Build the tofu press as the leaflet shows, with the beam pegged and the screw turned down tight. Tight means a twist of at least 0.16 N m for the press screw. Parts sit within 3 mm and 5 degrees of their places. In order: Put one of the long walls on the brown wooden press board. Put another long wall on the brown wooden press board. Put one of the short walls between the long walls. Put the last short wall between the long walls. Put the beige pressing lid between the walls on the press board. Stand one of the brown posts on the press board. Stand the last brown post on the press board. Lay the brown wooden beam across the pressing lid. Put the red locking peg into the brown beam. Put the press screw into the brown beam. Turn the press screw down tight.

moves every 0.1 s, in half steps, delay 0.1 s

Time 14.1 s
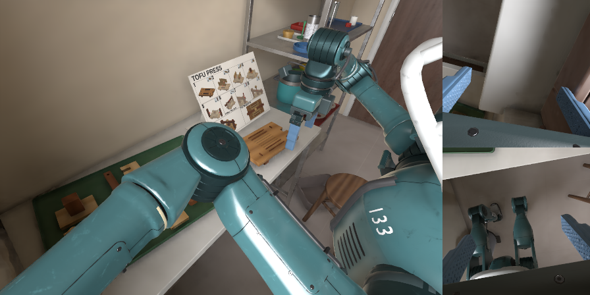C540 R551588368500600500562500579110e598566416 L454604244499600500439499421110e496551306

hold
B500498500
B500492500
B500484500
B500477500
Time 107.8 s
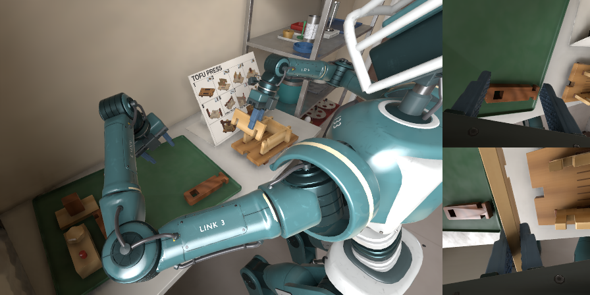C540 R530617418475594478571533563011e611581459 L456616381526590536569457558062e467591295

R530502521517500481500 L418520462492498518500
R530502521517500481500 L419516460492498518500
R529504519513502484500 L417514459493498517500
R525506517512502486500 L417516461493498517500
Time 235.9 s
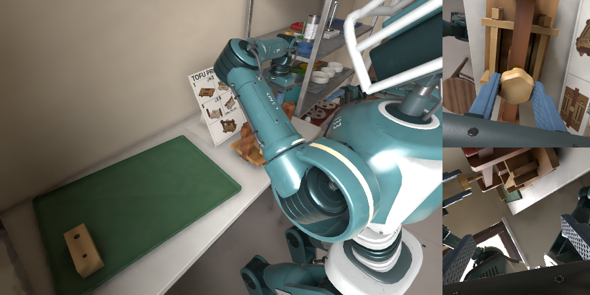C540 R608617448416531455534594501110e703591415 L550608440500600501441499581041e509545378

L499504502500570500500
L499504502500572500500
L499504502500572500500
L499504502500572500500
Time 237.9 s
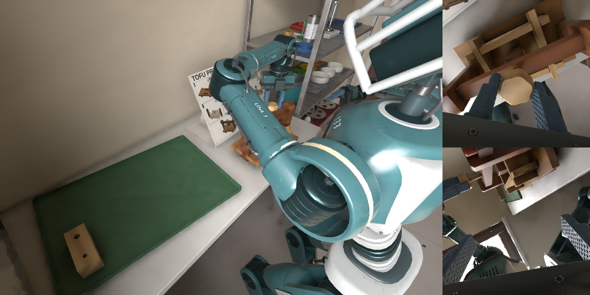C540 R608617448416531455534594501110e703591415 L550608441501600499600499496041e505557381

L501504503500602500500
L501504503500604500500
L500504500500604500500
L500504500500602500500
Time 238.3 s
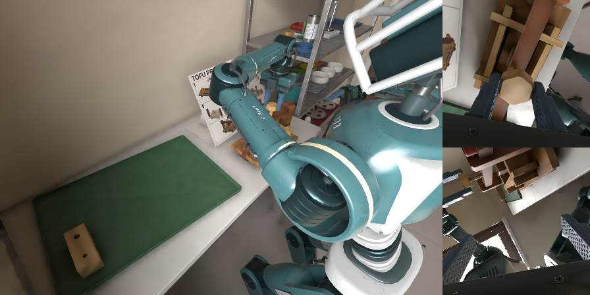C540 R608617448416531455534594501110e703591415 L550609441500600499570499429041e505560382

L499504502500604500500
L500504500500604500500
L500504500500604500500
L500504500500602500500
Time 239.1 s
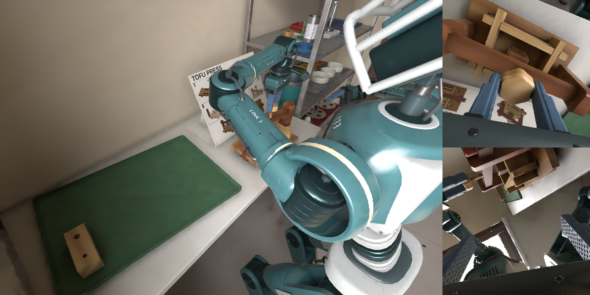C540 R608617448416531455534594501110e703591415 L551609440499600499433499425041e504564382

L497502501500604500500
L499502502500602500500
L499502502500602500500
L500502500500596500500
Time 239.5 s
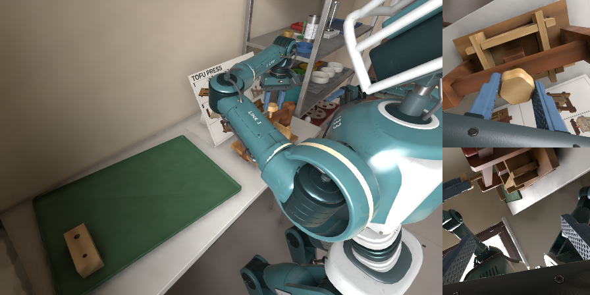C540 R608617448416531455534594501110e703591415 L550609440499600500400499491041e504566383

L500502500500560500500
hold
L500502500500504500500
hold
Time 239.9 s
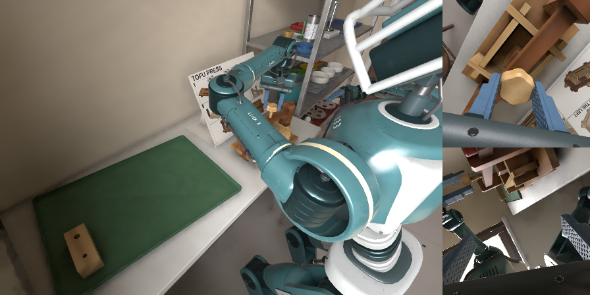C540 R608617448416531455534594501110e703591415 L550609440499600500407499537041e504567383

L500502500500500500516
hold
hold
hold
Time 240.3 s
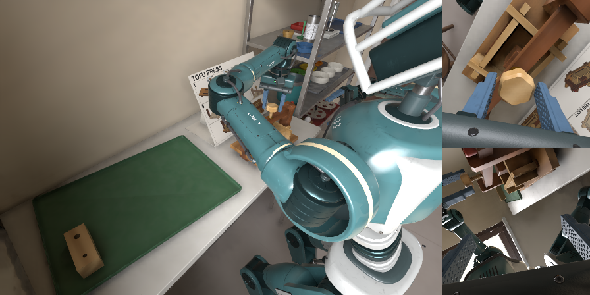C540 R608617448416531455534594501110e703591415 L550610440499600500407499537054e504567383

L500498500500492500500
L500498500500456500500
L500500500500416500500
L500500500500396500500
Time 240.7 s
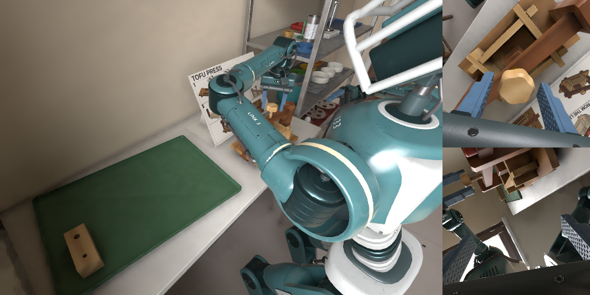C540 R608617448416531455534594501110e703591415 L550609440499600500401499515057e504567383

L500500500500392500500e501486498
L499500502500390500500
L499500502500392500500
L500502500500392500500
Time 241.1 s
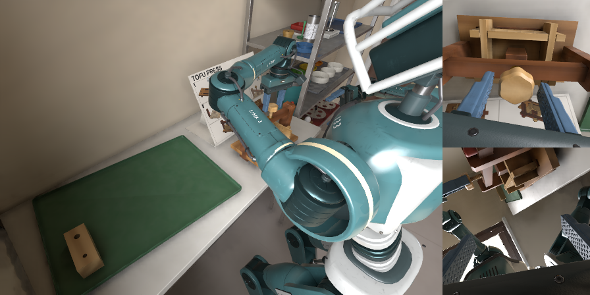C540 R608617448416531455534594501110e703591415 L550610440499600500420499440057e504564382

L502502501500392500500
L502500501500390500500
L500500500500392500500
L498500499500392500500
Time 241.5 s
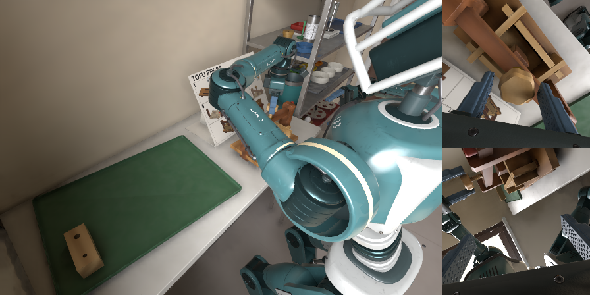C540 R608617448416531455534594501110e703591415 L551610441500600499489499401057e504563382

L498500499500392500500
L500500500500390500500
L500500500500392500500
L500500500500392500500
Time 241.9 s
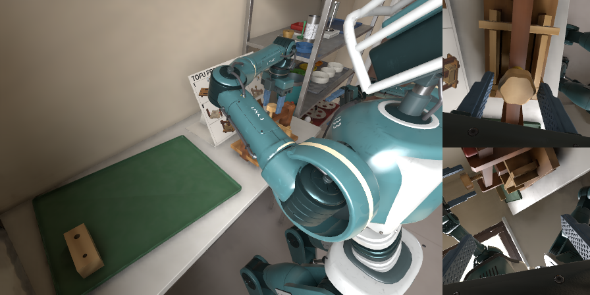C540 R608617448416531455534594501110e703591415 L550610441501600499571499430057e504560381

L500500500499392502500
L500500500499392502500
L502500501502392501500
L500498500502392501500e504478495
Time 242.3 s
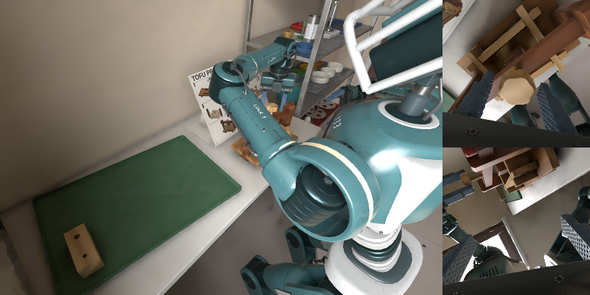C540 R608617448416531455534594501110e703591415 L550610441501600499600499492057e505559381

L500498500500390500500
L500500500500392500500
L500500500500392500500
L500500500500392500500
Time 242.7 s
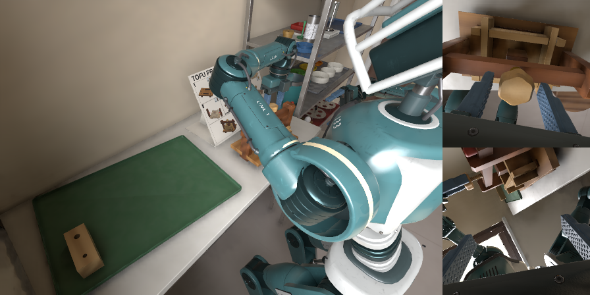C540 R608617448416531455534594501110e703591415 L550610441501600500575499566057e505555380

L499498502500390500500
L500500500500392500500
L500500500500400500500
L500500500500436500500
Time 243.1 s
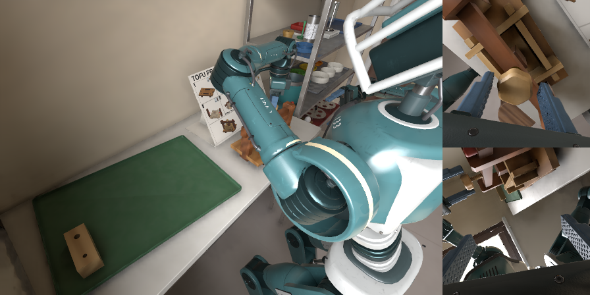C540 R608617448416531455534594501110e703591415 L550610440500600501505499600057e507551380

L500500500500476500500
L500500500
hold
L500500500500500500495
hold
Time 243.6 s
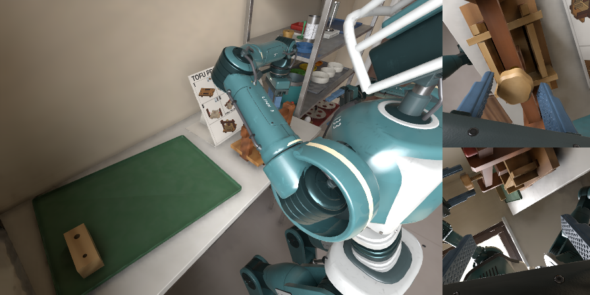C540 R608617448416531455534594501110e703591415 L550610441500600501485499599057e507550379

L500500500500500500495
hold
L500500500500500500495
hold
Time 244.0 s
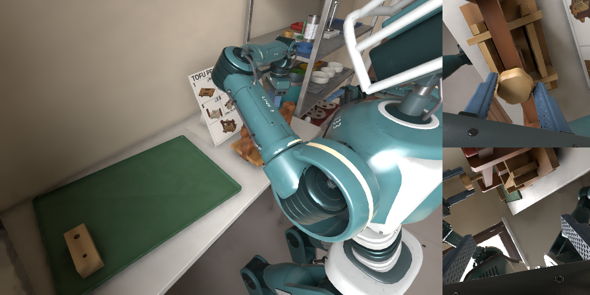C540 R608617448416531455534594501110e703591415 L550610441500600501485499599047e507550379

L500500500500500500495
hold
L500500500500508500500
L499500502500546500500
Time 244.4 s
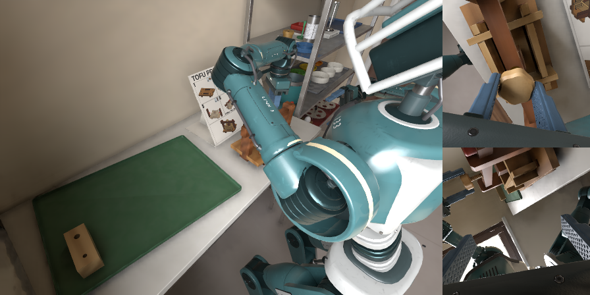C540 R608617448416531455534594501110e703591415 L550610440500600501485499599041e507550379

L499500502500586500495
L502500501500604500500
L502502501500608500500
L500502500500608500500
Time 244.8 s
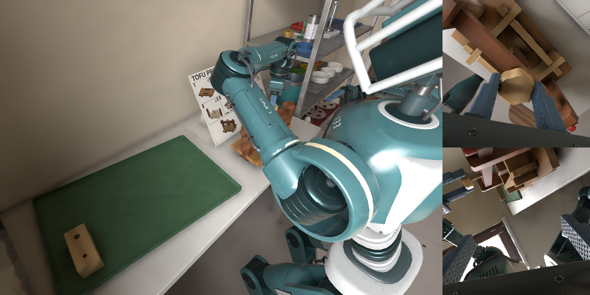C540 R608617448416531455534594501110e703591415 L550610441501600500537500593041e506553380

L499502502500610500500
L499502502500608500500
L499500502500608500500
L500502500500610500500
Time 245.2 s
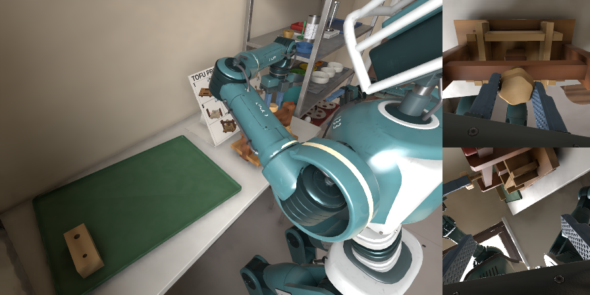C540 R608617448416531455534594501110e703591415 L550610441501600500596499529041e505557381

L500502500500608500500
L500502500502608501500
L500502500502608501500
L500502500499610502500
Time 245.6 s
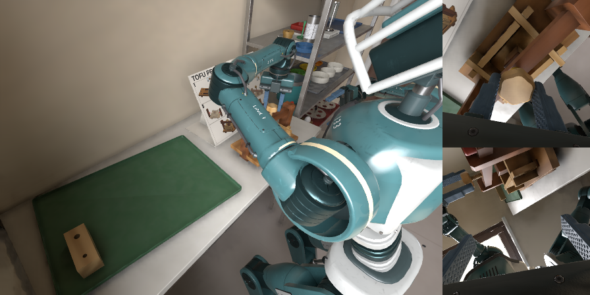C540 R608617448416531455534594501110e703591415 L550610441501600499592499460041e504560381

L502502501499608502500
L502500501500608500500
L501502498500608500500
L501502498500610500500
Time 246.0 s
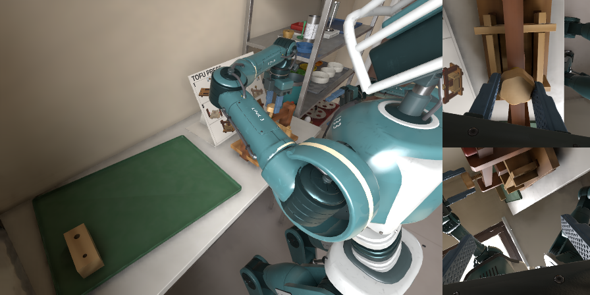C540 R608617448416531455534594501110e703591415 L551610441500600499535499406041e504562382

L500502500500610500500
L500502500500608500500
L500500500501608498500
L500500500501608498500
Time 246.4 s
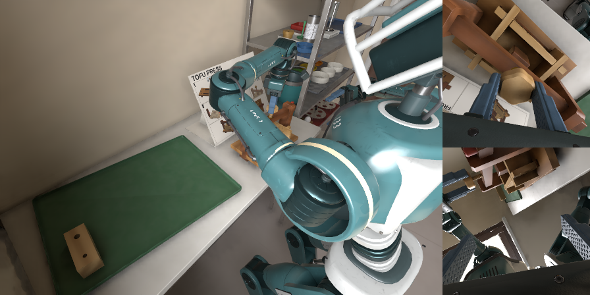C540 R608617448416531455534594501110e703591415 L551611441499600499448499415041e504565383

L500502500500610500500
L500502500500610500500
L500502500500610500500
L498500499500608500500
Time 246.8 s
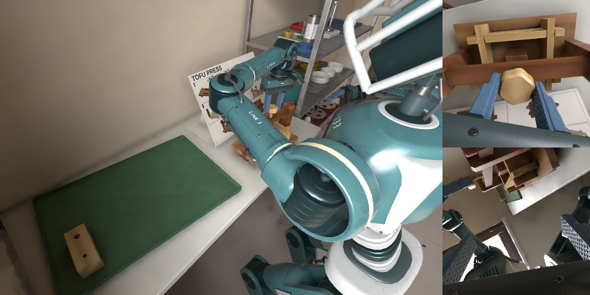C540 R608617448416531455534594501110e703591415 L551611440499600500405499470041e504566383

L498500499500600500500
L500500500500566500500
hold
L500500500500504500500
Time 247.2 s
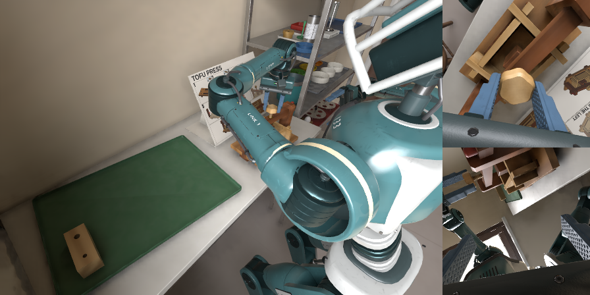C540 R608617448416531455534594501110e703591415 L550611440499600501406499535041e504568383

hold
L500500500500500500516
hold
hold
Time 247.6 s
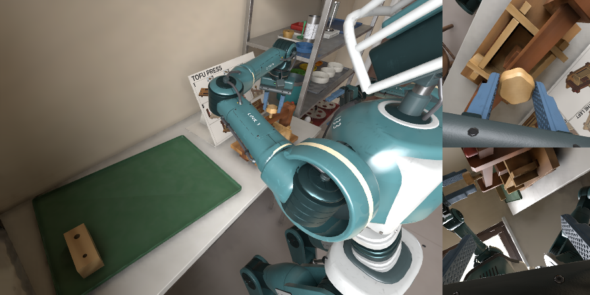C540 R608617448416531455534594501110e703591415 L551611440499600501407499537048e504568383

hold
L500500500500492500500
L500500500500456500500
L500500500500416500500
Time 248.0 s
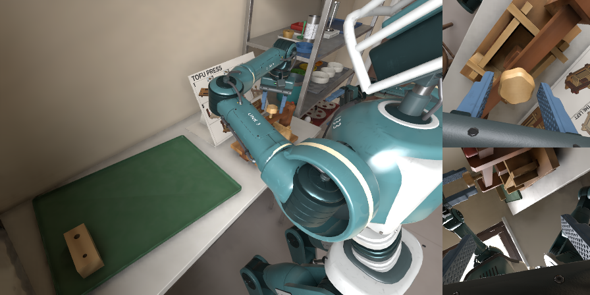C540 R608617448416531455534594501110e703591415 L551611440499600501405499531057e504568383

L500500500500396500500
L500500500500392500500
L500500500500392500500
L500500500500392500500e501488498
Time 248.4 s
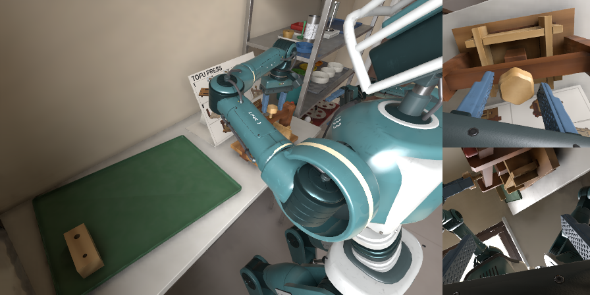C540 R608617448416531455534594501110e703591415 L551611440499600500410499457057e504567383

L500500500500390500500
L500498500500390500500
L500498500500392500500
L500500500500392500500
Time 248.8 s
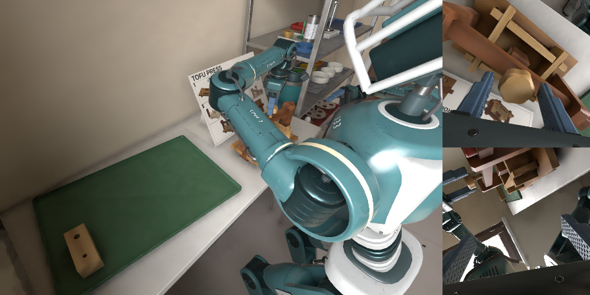C540 R608617448416531455534594501110e703591415 L551611441499600499468499405057e504564382

L500502500500392500500
L498500499502392501500
L498500499502390501500
L500500500500392500500
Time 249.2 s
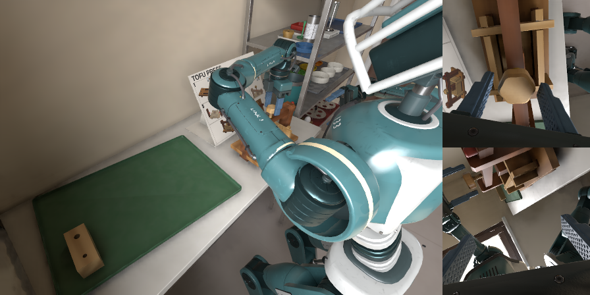C540 R608617448416531455534594501110e703591415 L550611441500600499546499411057e504563382

L500500500500392500500
L502500501500392500500e503482497
L500500500500392500500
L500500500500390500500
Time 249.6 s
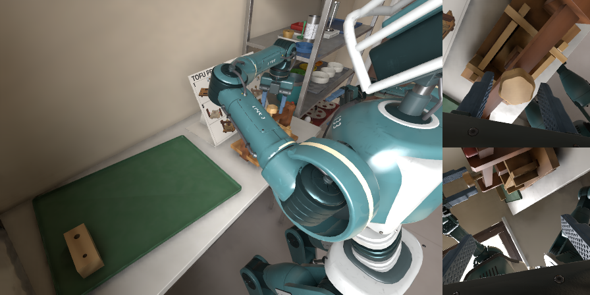C540 R608617448416531455534594501110e703591415 L550611441500600499596499472057e504560381

L500502500500390500500
L500500500500390500500
L500500500500392500500
L500498500500392500500
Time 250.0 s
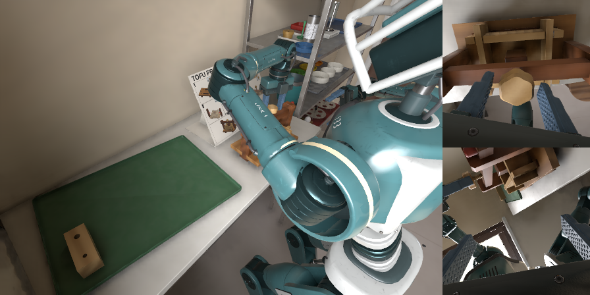C540 R608617448416531455534594501110e703591415 L550611441501600500586499550057e505557381

L500498500500392500500
L500500500500392500500
L500500500500390500500
L500500500499400502500
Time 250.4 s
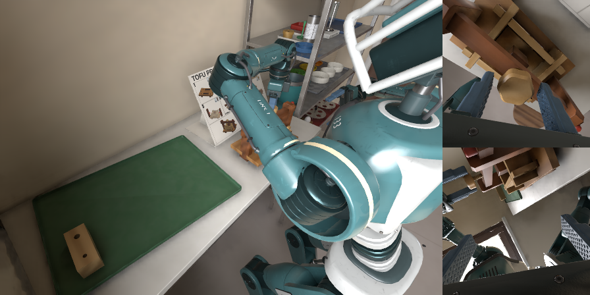C540 R608617448416531455534594501110e703591415 L550611440501600501524499597057e506554380

L500500500500436500500
L500500500500476500500
hold
hold
